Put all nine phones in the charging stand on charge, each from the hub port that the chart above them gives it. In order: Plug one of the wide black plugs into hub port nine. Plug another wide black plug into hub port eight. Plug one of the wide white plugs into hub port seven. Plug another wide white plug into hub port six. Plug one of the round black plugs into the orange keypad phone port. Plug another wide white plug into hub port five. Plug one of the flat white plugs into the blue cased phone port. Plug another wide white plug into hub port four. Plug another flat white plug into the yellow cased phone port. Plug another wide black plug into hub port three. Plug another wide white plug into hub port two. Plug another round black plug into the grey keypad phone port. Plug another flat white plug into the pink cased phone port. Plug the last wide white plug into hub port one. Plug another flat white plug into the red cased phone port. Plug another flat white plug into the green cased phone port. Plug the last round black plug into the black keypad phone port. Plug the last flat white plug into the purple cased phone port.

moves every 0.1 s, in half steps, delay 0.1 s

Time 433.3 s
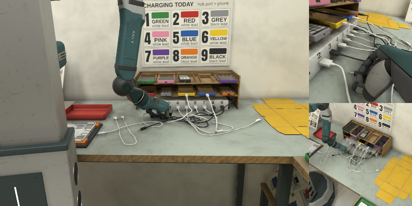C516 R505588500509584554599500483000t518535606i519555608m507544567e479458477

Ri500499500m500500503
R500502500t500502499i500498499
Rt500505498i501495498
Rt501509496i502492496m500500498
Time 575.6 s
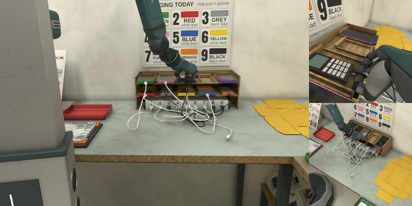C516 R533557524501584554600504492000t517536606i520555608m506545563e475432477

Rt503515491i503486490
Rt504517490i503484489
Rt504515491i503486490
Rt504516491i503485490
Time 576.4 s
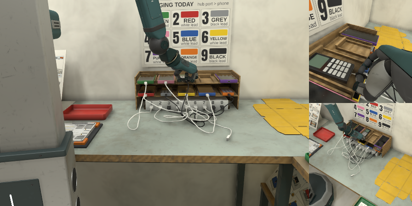C516 R533557524501584554600504492000t516536606i519555609m506545563e475432477

R502500510
R503500511
R503500511499498499500
R503500511
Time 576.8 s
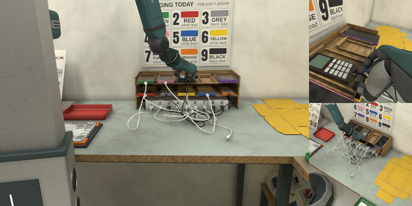C516 R533557525501584554600504492000t516536606i519555609m506545563e474432477

R505500513
R505500513
R505502513501498499500
hold
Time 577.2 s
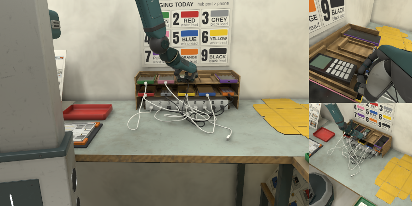C516 R533556526500584554600504493000t513536606i519555609m506545563e474432478

hold
R503504506
R503504503500500500500
R504504501
hold
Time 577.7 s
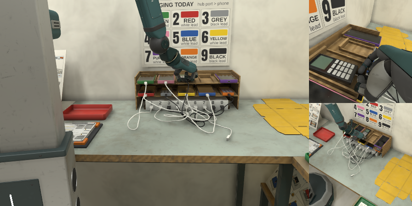C516 R533556526500584554600504493000t513536606i519555609m506545563e474432478

hold
R503504500
R503504497
hold
hold
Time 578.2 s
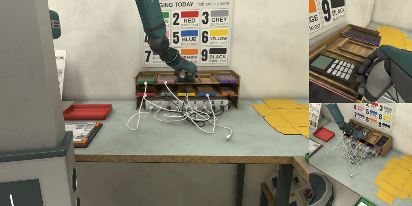C516 R533556526500584554600504493000t513536606i519555609m506545563e474432478

R500500500500500500500
hold
hold
hold
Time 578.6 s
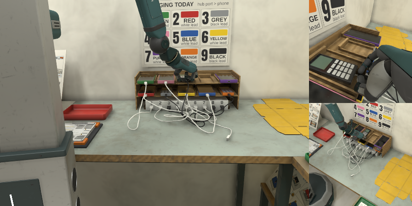C516 R533556526500584554600504493000t513536606i519555609m506545563e474432478

Rt504513493i502488492
Rt501502499i501498499
Rt500498500i500502500
Rt499495501i499504500
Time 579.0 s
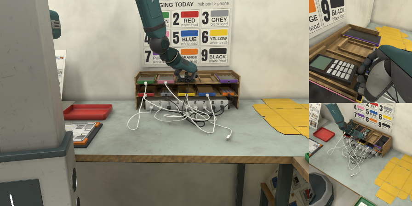C516 R533556526500584554600504493000t514536606i520555609m506545563e474432477

R500500503t500493501i499508499m500499502
Rt503493501i499506499m500499505
Rt504495500i499503499m500500506
Rt504497500m500500506
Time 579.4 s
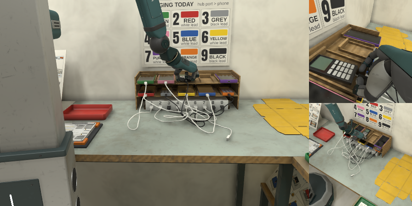C516 R533556526500584554600504493008t514531607i519562608m506545565e474432478

R501502496t503499500m500500506
R501500490m500499505
R500500486501502499500t500501500m500499504
R499498483501502499500t499504499i500497499m500499501
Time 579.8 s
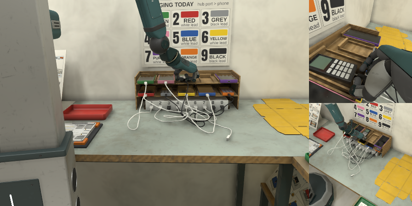C516 R533556526500584554600504493010t518528606i518562607m506544571e474432477

R498500479500502497500t499506498i501495498m500500497
R498502479t499501500i500499500m500500501
R500502486t500501501i500502501
R498502493m500500502
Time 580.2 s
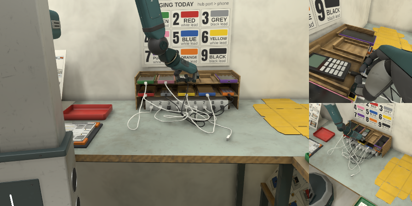C516 R533556521503584554600502491004t518533605i519559606m506543572e475431476

R500502497500500500500
hold
hold
R500502500
R501506499501500499500
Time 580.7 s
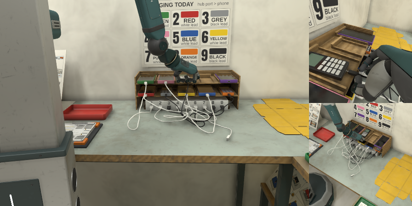C516 R533557520503584554600502491005t518533607i518562608m506543574e475431475

hold
R500502500500500500500
hold
hold
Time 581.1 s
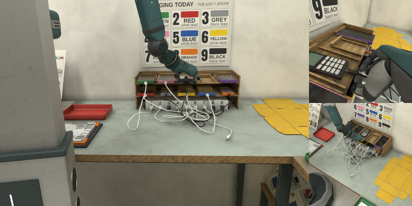C516 R533558520504584554600502491005t518533607i518562608m506543574e476432475

Rt500505500i500495500
hold
Ri500495500
Ri501495500
Rt500496500i501495500
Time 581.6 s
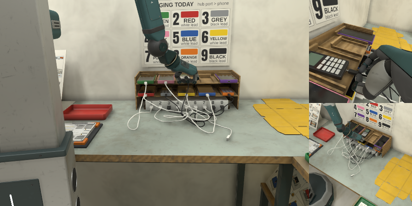C516 R533558520504584554600502491000t518537607i518557608m506543574e476432475

Rt500499498i500497498
Rt501508494i501493494m500500498
Rt502516491i502489492m500500497
Rm500500497
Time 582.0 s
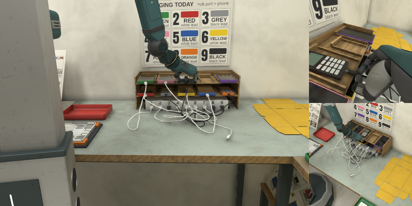C516 R533557520504584554600502491000t518535606i519554607m506543574e476432475

Rt502512494i502490495m500500497
R500500500t501509495i501492496m500500497
R500498500m500500497
Rm500500497
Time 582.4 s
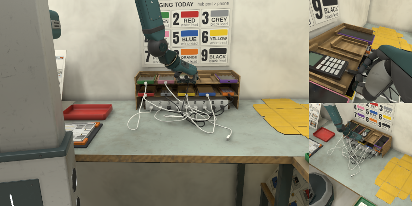C516 R533557520504584554600502491000t518536606i519555608m507543570e476432475

R499498504t501510494i501491494m500500497
R500498508500498500500t501509495i500492495m500500497
R502498510t502510495i500491494m500500497
R502500513t503512494i500489493
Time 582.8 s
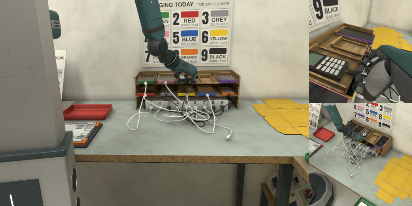C516 R533557520503584554600502491000t517536606i521555608m507543566e475432476

R500500514500498500500t504514492i502487492m500501498
R502500516t504516490i502486490
R505500515t505518489i504484489m500501499
R506500517t505520487i504483487
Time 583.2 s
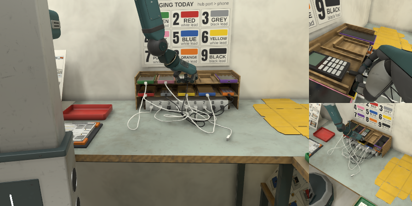C516 R533557521503584554600502492000t516536606i519555608m507544563e475432476

R505500518499498499500
R505500518t505520488i504482487
hold
R506500511
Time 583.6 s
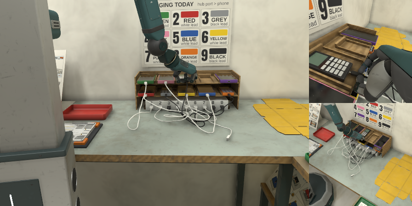C516 R532557523502584554600502493000t515536606i519555608m507545563e475433477

R506500503
R506500497
R504500496500502500500
hold
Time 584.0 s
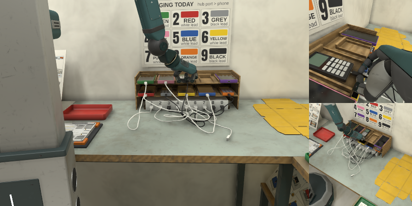C516 R533557523503584554600501493000t515536606i519555608m507545563e475433477

R500500500500500500500t505518489i504483487
Rt504514492i503486491m500501499
Rt503510495i502490494m500501498
Rt503509495i502491494m500501499
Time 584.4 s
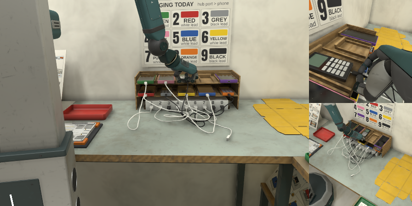C516 R533557523503584554600502492000t515536606i519555608m507545563e475433477

Rt503509496
R500500500t502510495i500490494m500500501
Rt502509495i501491494
hold
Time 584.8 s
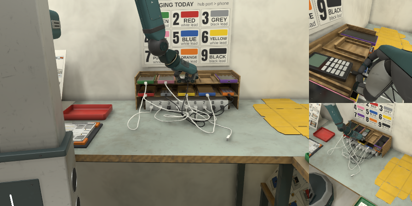C516 R533557523503584554600502492000t516536606i519555608m507546562e475433476

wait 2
Rt502507497i502494496
Rt500502499i500498499
Rt500499500i500501500
Rt500496500i499504500
Rt500495502i499504500
Rt500496501
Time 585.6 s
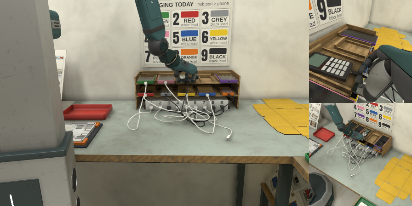C516 R533557523503584554600502492004t516533606i518557608m507546562e475433476

Rt501501500i500503500m500499504
Rt501502499m500499506
hold
R500500494t501501500m500500506
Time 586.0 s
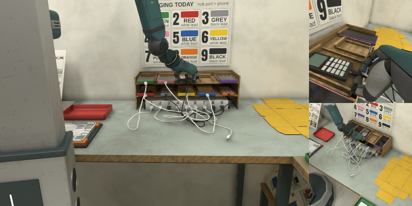C516 R533557523503584554600502492006t517532606i518561608m507545567e475433476

R498500490500502500500t501500500m500500505
R498500490m500499505
R500502492
R500502494m500499502
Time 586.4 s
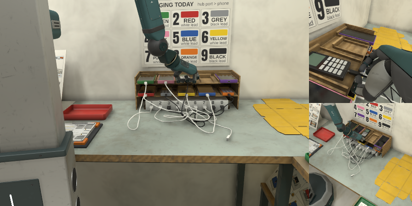C516 R533557521503584554600502492005t518533606i518561608m507544573e475432476

hold
hold
Rt500501500i500498500
Rt500505500i500494500
hold
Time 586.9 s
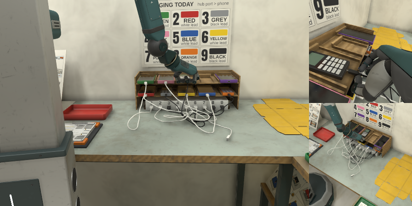C516 R533557521503584554600501491004t518533606i518560608m507543574e475432476

Ri501494500
Ri501494499
Rt500501498i501496497
Rt501508494i502491493m500500497
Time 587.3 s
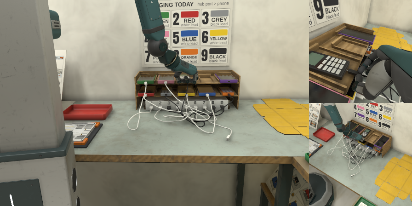C516 R533557521503584554600501491000t518536607i519555609m507543574e475432476

Rt502515490i503486489
Rt502511493i502490493m500500497
Rt501508495i501493495m500500497
Rm500500497
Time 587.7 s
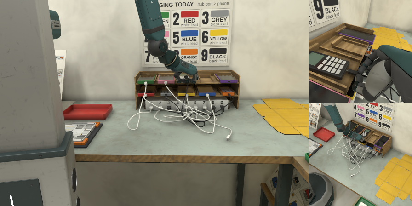C516 R533557521503584554600501491000t518536606i519554608m507543571e475432476

R497500500m500500497
R496500502i501493496m500500497
R493498502
R492498503499498501500m500500497
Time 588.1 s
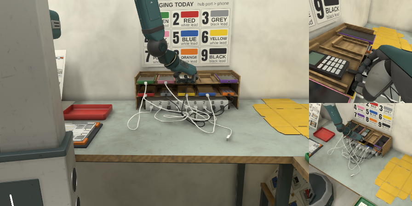C516 R533558521503584554600502492000t518536606i519554608m507543567e475432476

R490500505t501509495i501491495m500500497
R490500505
hold
Rm500501499
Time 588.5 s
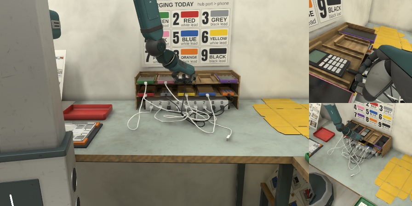C516 R531557521502584553600502492000t518536606i519554608m507543564e475432476

Rt501512494i502489494
Rt501514493i502488493m500502499
R499498504t502516491i503485491
R499498507t502518489i502483488
R499500510500498500500t503520487i503480485
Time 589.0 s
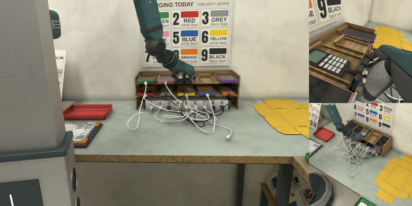C516 R531557521502584554600502492000t518536606i520555608m507545563e475431476

R500500511t503520487
R502500513
R503500514
R502500516499498499500
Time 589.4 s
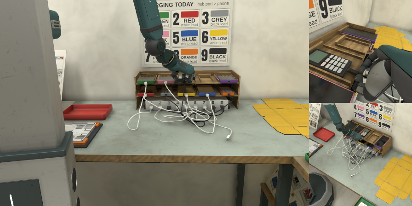C516 R530557522502584554600503493000t517536606i519555609m507545563e474431477

R502500513
R503500514
R502502516501498499500
R502502513
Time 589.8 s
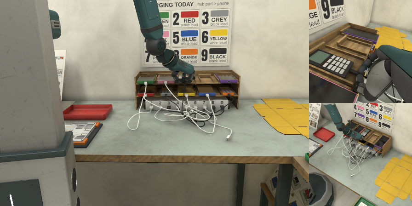C516 R530557523501584554600503494000t515537606i519555609m507545563e474432477

R502504507
R501504499499500499500
R501504496
hold
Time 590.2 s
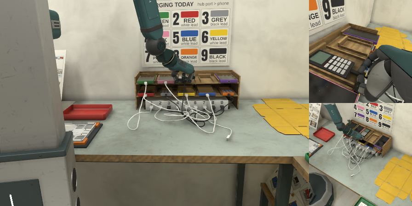C516 R530557524501584554600502494000t514537606i519556609m507545563e474431477

hold
R499500501500500500500
hold
hold
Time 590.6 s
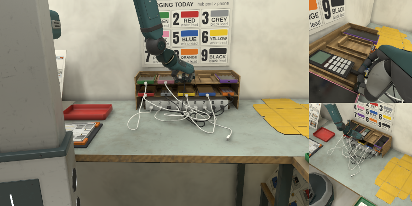C516 R530557524501584554600503494000t514537606i519556609m507545563e474431477

hold
Rt505516490i504482487
Rt502506497i501492496
Rt500499500i500501500
Rt500497500i500503500
Rt500494500i500505500
Rt503492501i500505498m500499505
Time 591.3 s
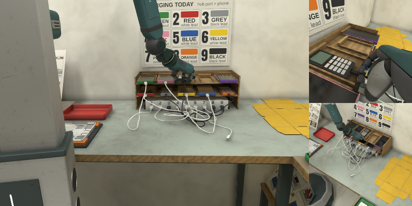C516 R530557524501584554600503494000t513538605i518558610m507545563e474431477

Rt505491503m500499506
Rt506490503i500501499m500500506
Rt506490504i500499500m500500506
R498504490t505489503m500499505
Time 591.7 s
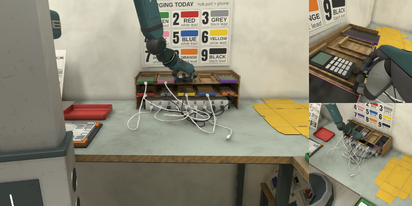C516 R531556524501584554600503494002t516536604i518562608m507545568e474431478

R498504484500502500500t504489504m499499504
R499498483t502489503
R499490483499502499500t500489503m500500501
R499478483500502497500t498491502m500500501
